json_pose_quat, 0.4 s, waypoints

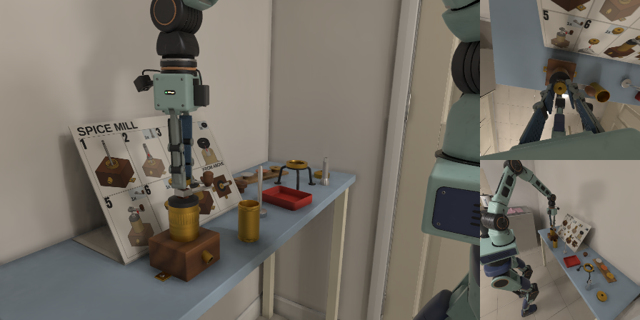R 498 196 185, 0 0 -100, 42 -91 0, 29. Base. Camera 72 635 357, 54 -81 -23, -83 -56 1
{"arm": {"position": [0.498, 0.196, 0.185], "rotation": [0.001, -0.976, -0.217, 0.000], "gripper": 0.029}, "base": [0.000, 0.000, 0.000]}

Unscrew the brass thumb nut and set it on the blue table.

{"arm": {"position": [0.497, 0.196, 0.186], "rotation": [0.001, -0.975, -0.222, 0.000], "gripper": 0.020}}
